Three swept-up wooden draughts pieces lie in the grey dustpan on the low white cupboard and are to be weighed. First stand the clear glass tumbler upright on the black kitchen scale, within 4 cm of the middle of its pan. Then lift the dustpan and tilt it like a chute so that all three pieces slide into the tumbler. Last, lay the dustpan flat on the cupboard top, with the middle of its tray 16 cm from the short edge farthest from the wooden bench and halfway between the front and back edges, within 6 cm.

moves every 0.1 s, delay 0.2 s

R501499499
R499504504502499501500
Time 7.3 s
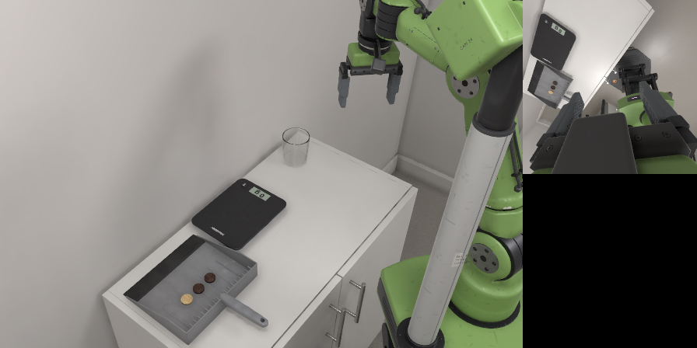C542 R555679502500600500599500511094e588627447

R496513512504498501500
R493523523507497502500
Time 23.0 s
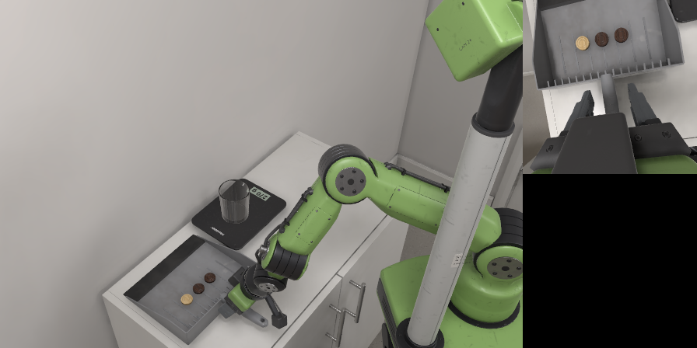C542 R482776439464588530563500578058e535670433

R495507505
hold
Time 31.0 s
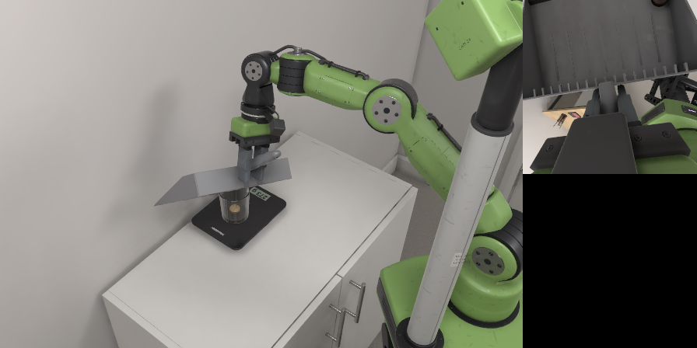C542 R493705470492592463579529555026e557656463

R503497502499495498500
R503498501500497499500
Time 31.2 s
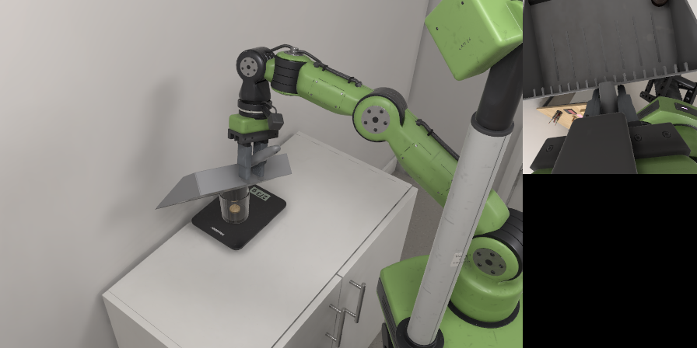C542 R494704471496592462577527557026e553660462

hold
hold
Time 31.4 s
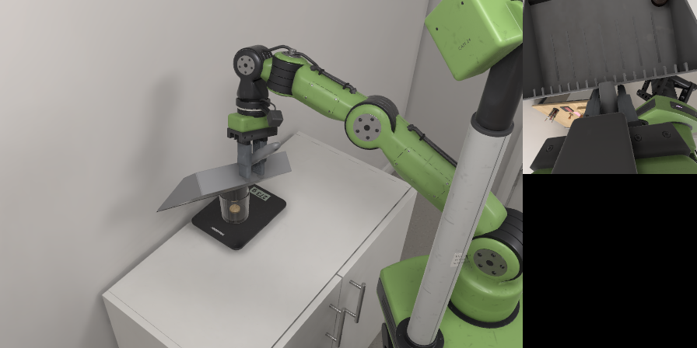C542 R494704472498592461576527559026e551664462

hold
hold
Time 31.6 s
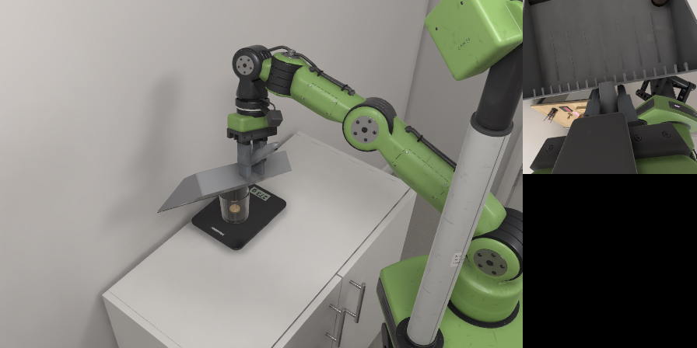C542 R494704472498592461576526559026e551663462

R504500497501501503500
R508504495502501506500
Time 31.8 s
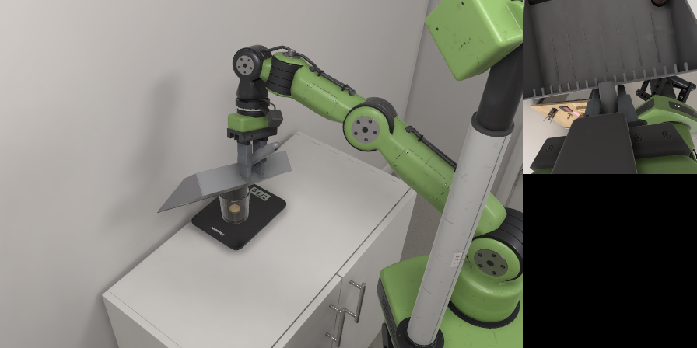C542 R494704472498592461576526559026e551663462

R513505493504501508500
R516507491505502510500
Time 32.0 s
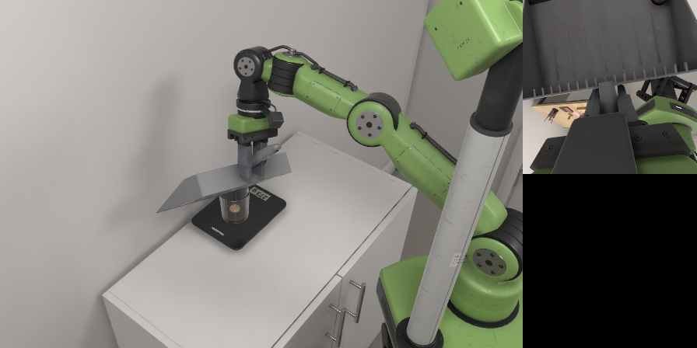C542 R495706471495592462575529559026e556656463

R519511488507502512500
R521515486508502514500
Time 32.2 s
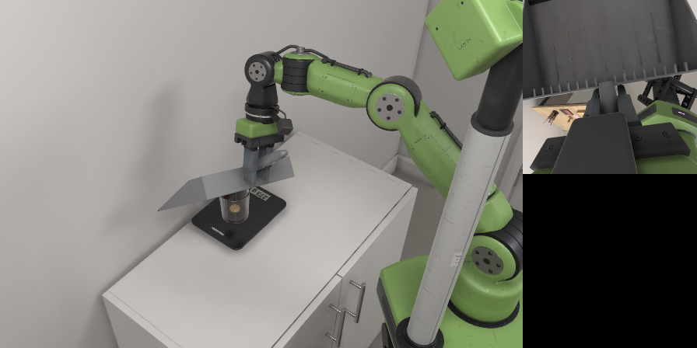C542 R498708469486593466574532559026e565648463

R523518485509501515500
R523520484510500515500
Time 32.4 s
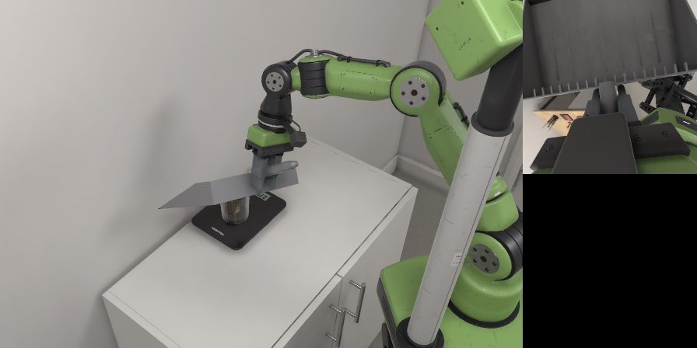C542 R503712466476593473571536561026e574640462

R521522485511500515500
R517521487511500514500
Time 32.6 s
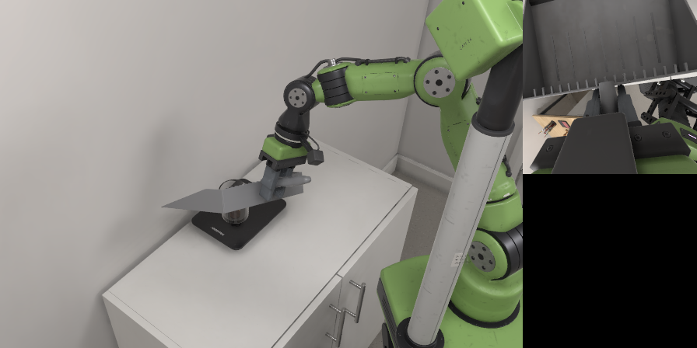C542 R506716463468592478568539563026e582634459

R511519492511500514500
R505516497511500515500
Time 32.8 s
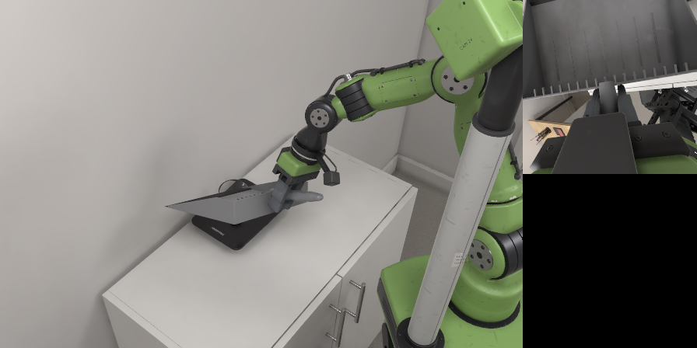C542 R509721461458590485564540566026e586631455

R500515501511500515500
R497515505511500515500
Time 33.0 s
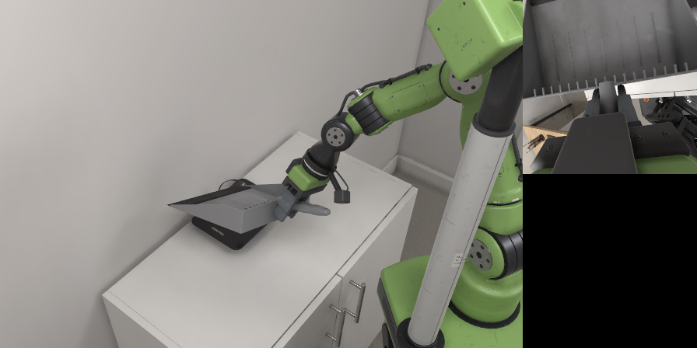C542 R510725460449586492559542569026e587630454

R493516507512500515500
R491516508511500515500
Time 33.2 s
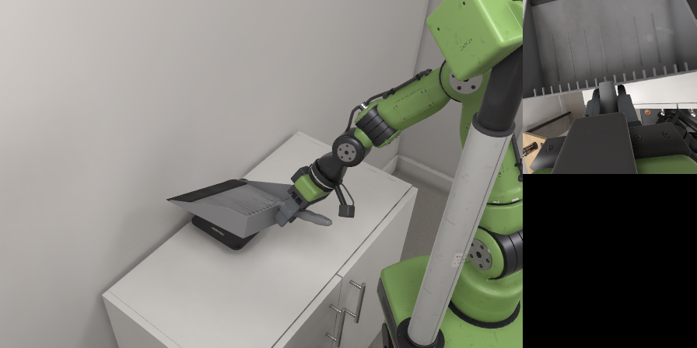C542 R509729461438578500553542573026e586631456

R490515507511500514500e486523527
R491514508510501513500
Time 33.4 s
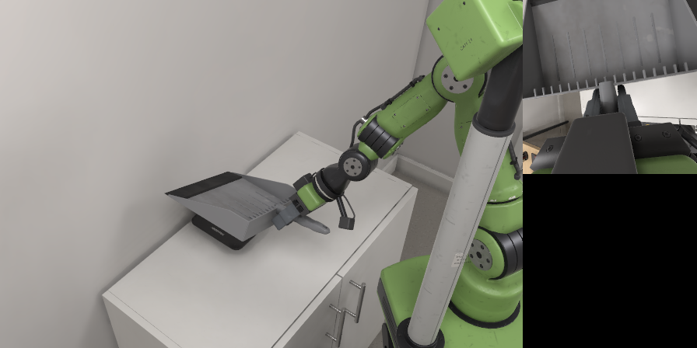C542 R508732462432573505550541576026e583635460

R492513507509500511500
R494511505507500509500
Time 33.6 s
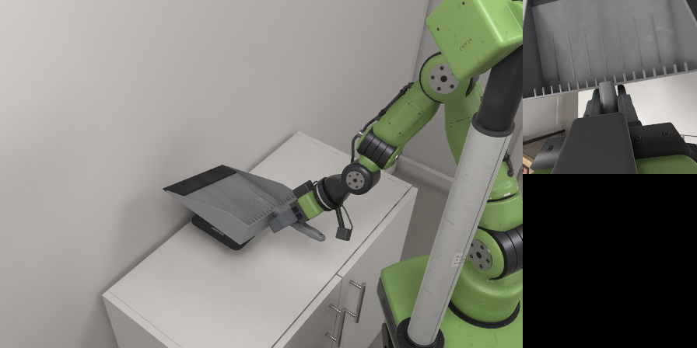C542 R505736464426566510546540579026e580640466

R496508504505500508500
R498505502503501506500
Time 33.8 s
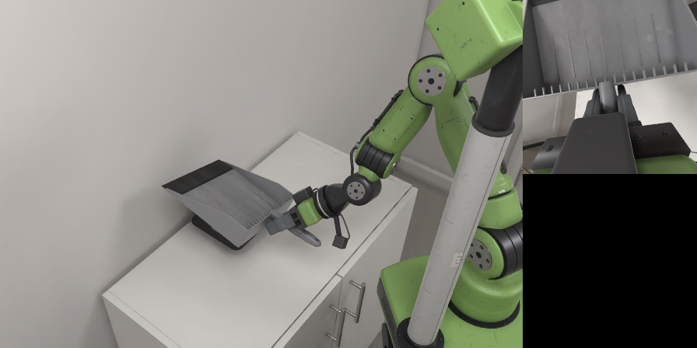C542 R504739466422561513544539581026e578646472

hold
R501499498501500501500
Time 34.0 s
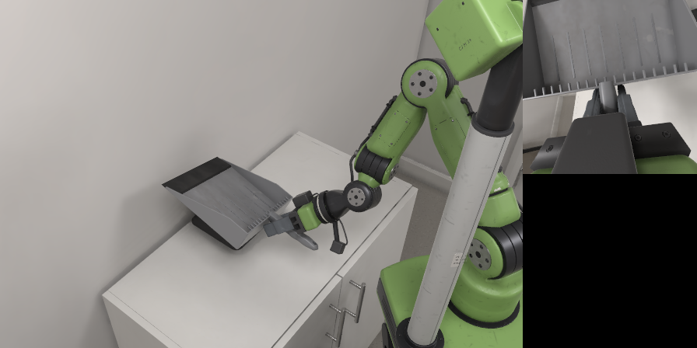C542 R503740466419557515542539582026e578650476

R501498498
hold
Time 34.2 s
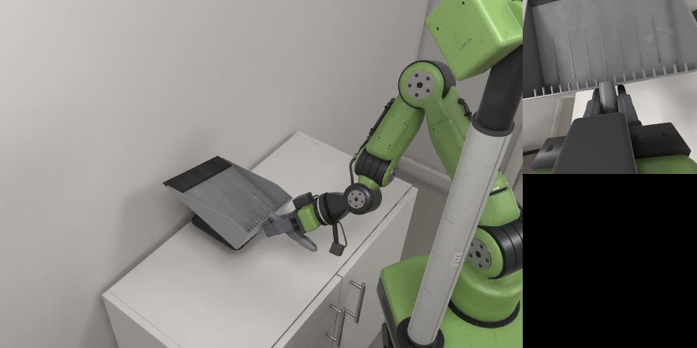C542 R503740466419557515542539582026e577651476

hold
hold
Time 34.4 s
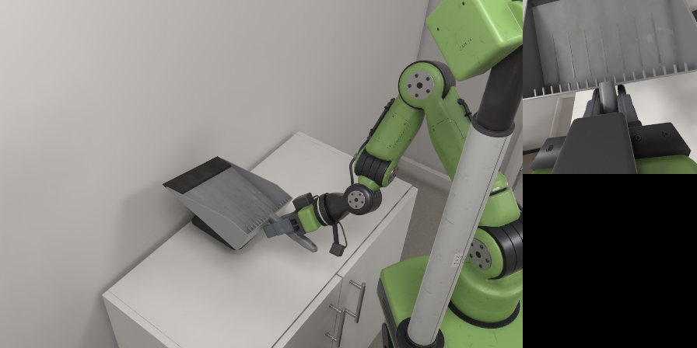C542 R503741466419557515542538582026e577651476

R501497500
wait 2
R501497499
hold
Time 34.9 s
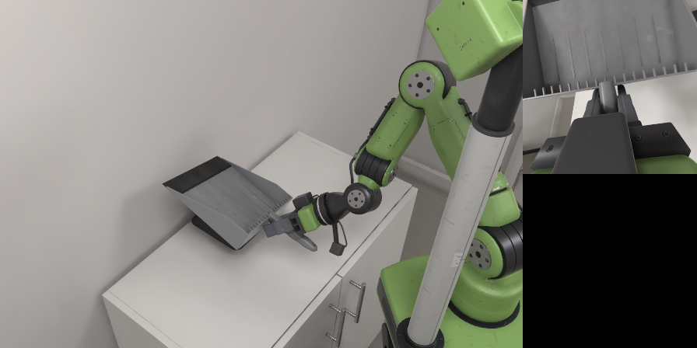C542 R503740466419557515542538582026e578651476

R502497499
R506492504501501500500
R512487511501501498500
R522494523501503495500
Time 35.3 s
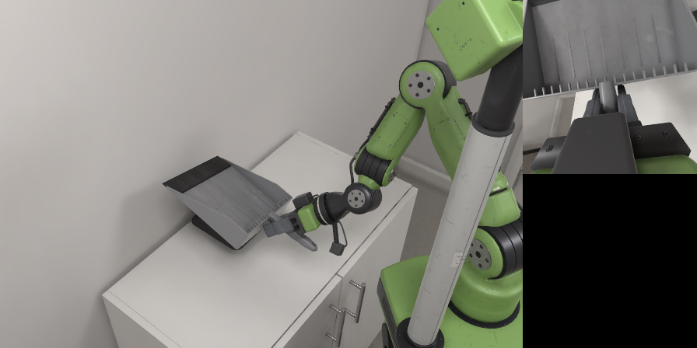C542 R503740467419557515542538582026e578649475

R532505533502506493500
R537512540503509490500
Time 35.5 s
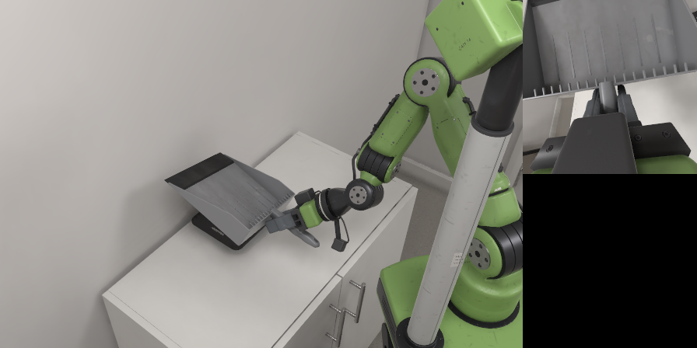C542 R506738470421559516544537582026e583646474

R539514541503509488500
R540515541503509487500
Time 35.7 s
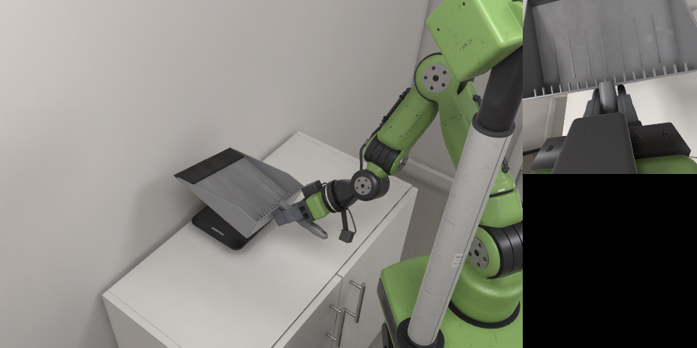C542 R513740477426564521551533580026e586644474

R541515541503509487500
R541515541502510487500
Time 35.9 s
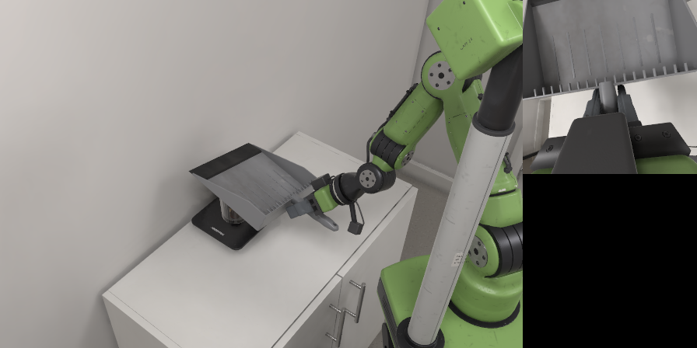C542 R521744486434571526559526576026e589643474

R540515541502509487500
R539518540502508487500
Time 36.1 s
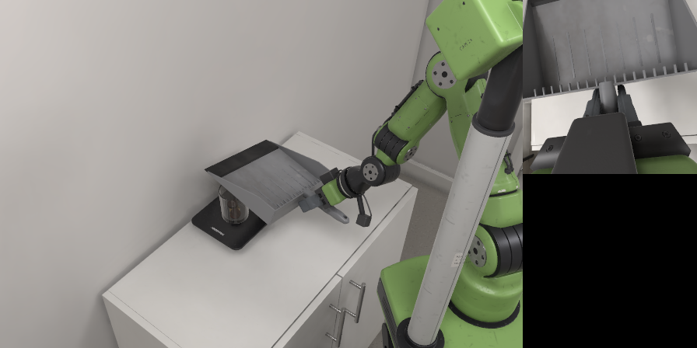C542 R530747495444577531566519573026e590643474

R538521538502507488500
R537525536501507490500
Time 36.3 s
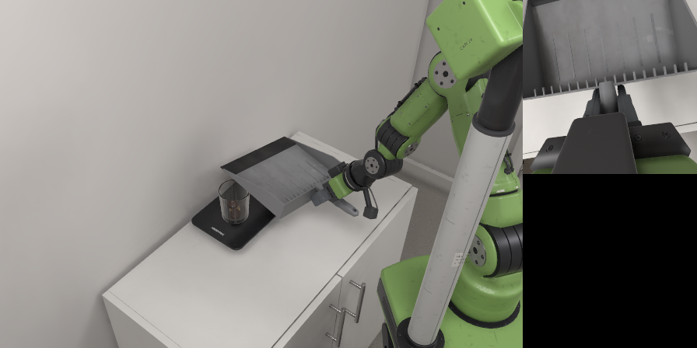C542 R538751503454582535572512568026e591644476

R535529534501506492500
R531532531501505496500
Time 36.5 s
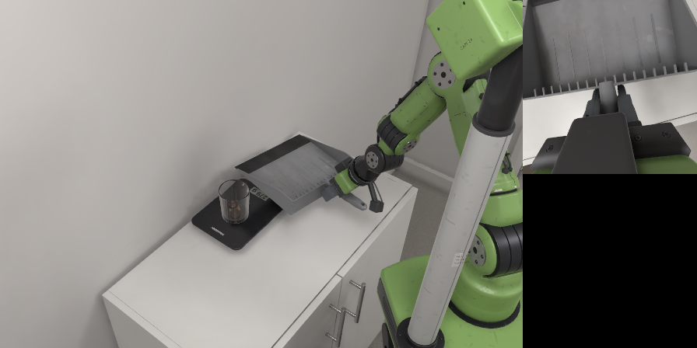C542 R547758513465586537577504564026e591648479

R526534526501503499500
R517532516501502500500
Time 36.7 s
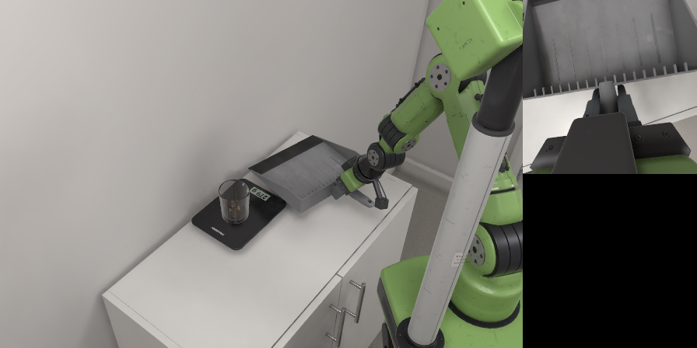C542 R552763518470587538579501561026e593654484

R507528506
R501519500
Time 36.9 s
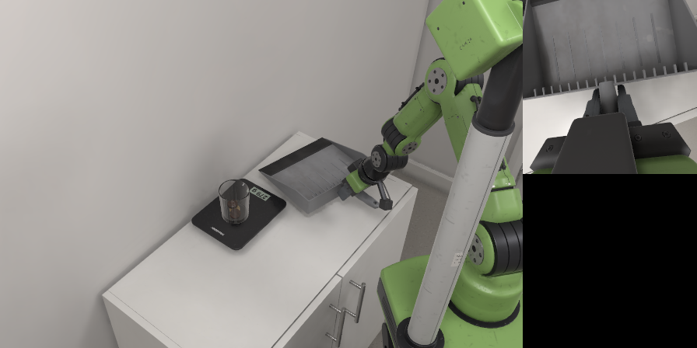C542 R557771524471588538580500560026e595660489

R500511498501500501500
R500503499
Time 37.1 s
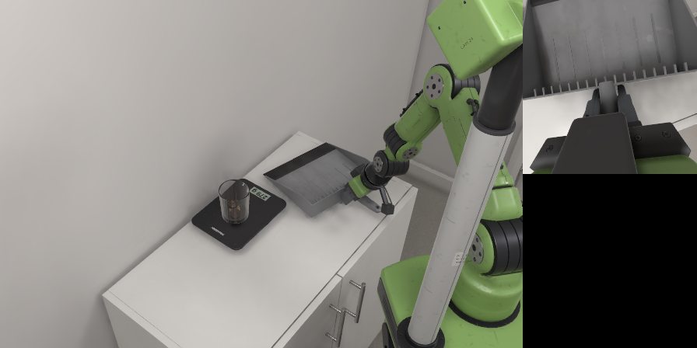C542 R558777525471588539580500559026e594665491

hold
hold
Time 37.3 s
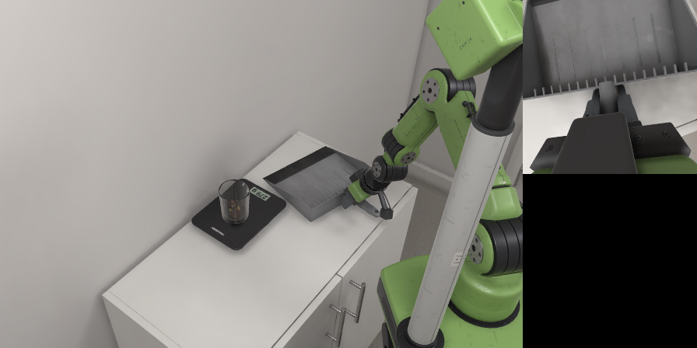C542 R558779525471587539580500559026e594666492

hold
R500499500500500500532
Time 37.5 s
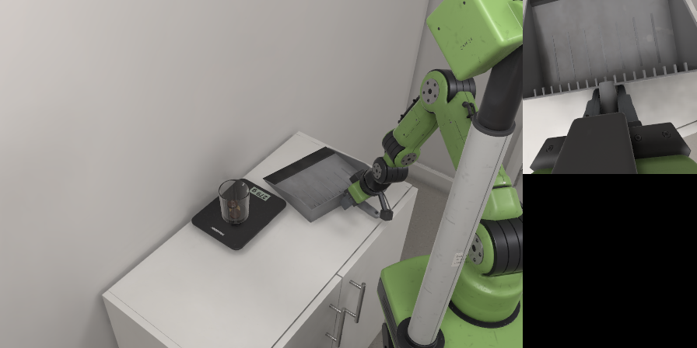C542 R558779524471587539580500559026e594666492

hold
R501499499
hold
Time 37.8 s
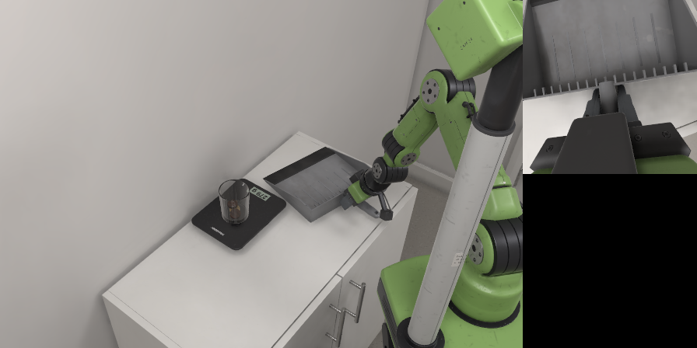C542 R558779525471587539580500559026e594666492

hold
hold
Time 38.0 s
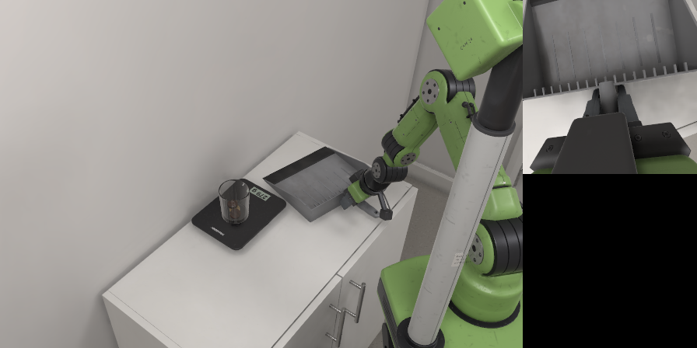C542 R558779525471587539580500559040e594666492

hold
hold
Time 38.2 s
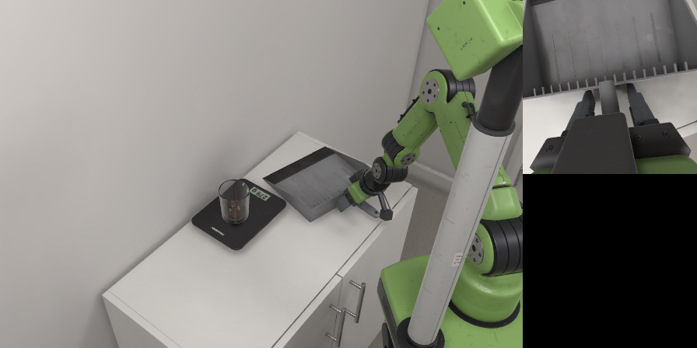C542 R558779525471587539580500559058e594666492

R502494498
R505483494
R508469489
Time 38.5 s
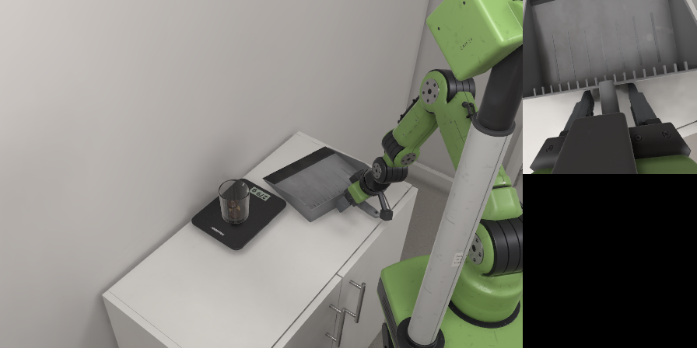C542 R558778524471587539580500559058e594665491

R510457485
R512451482
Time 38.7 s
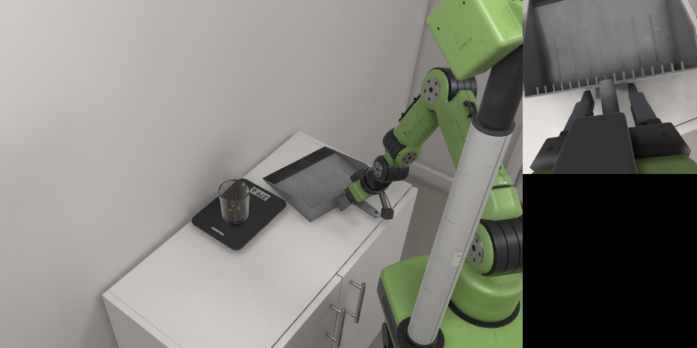C542 R560773522471587539581500559058e595660489

R514449479
R514453478
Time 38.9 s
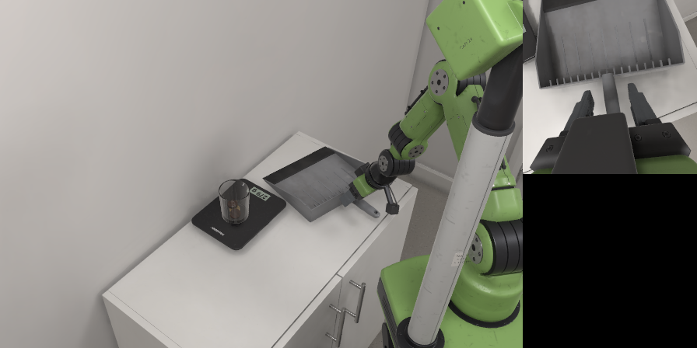C542 R562763519471587539580500559058e598650483

R511461480
R508473486
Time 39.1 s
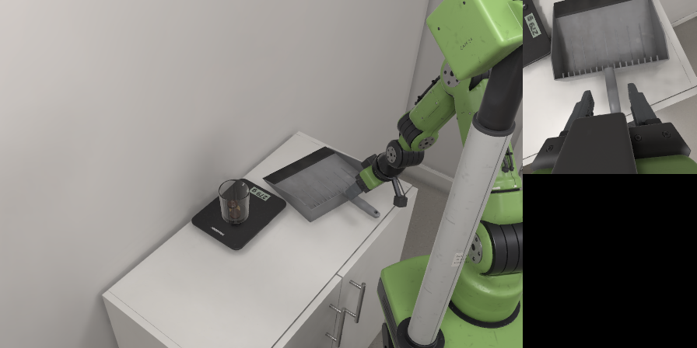C542 R564755515471587539581500559058e600641475

R504487493
hold
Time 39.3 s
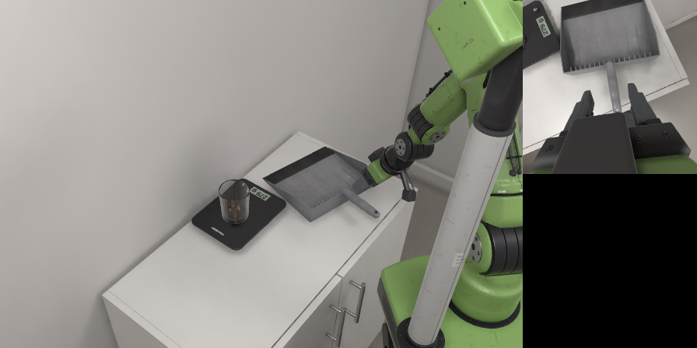C542 R566748512471587539580500559058e602636469

R501499500
hold
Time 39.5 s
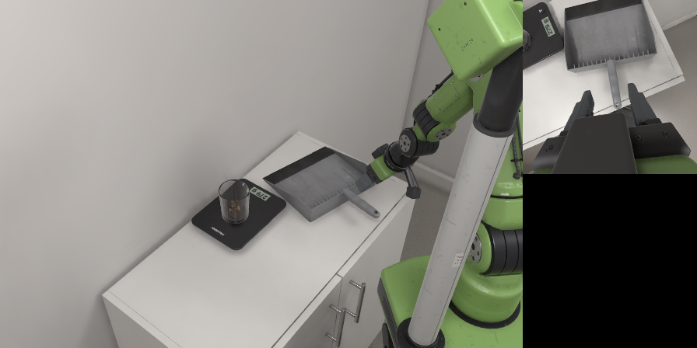C542 R566746511471587539580500559058e602635468

hold
hold
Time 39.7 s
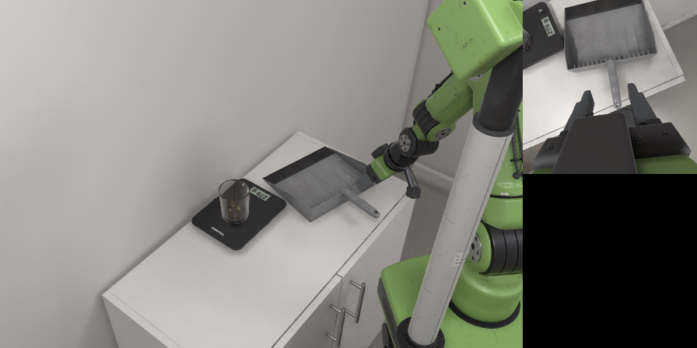C542 R566746511471587539580500559058e602635468

hold
hold
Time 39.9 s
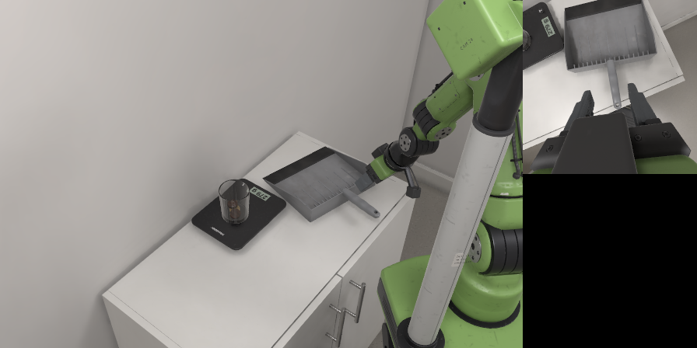C542 R566746511471587539580500559058e602635468

hold
hold
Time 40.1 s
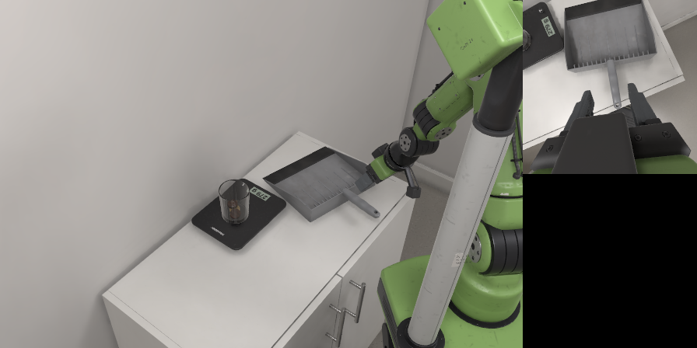C542 R566746511471587539580500559058e602635468

hold
hold
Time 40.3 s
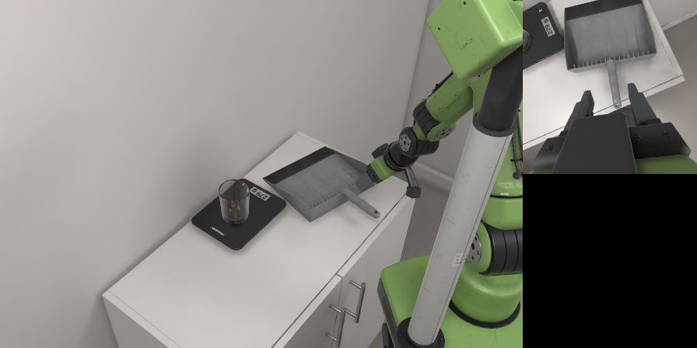C542 R566746511471587539580500559058e602635468

hold
hold
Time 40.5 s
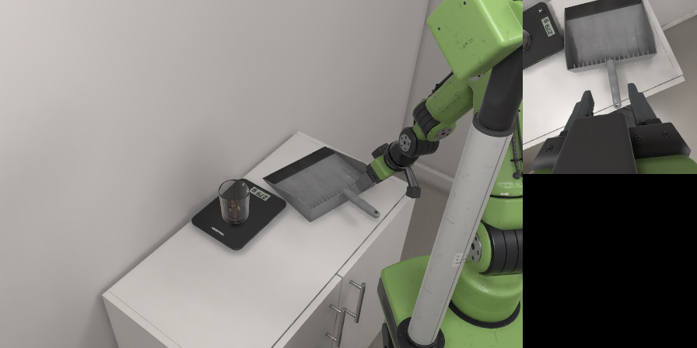C542 R566746511471587539580500559058e602635468

done
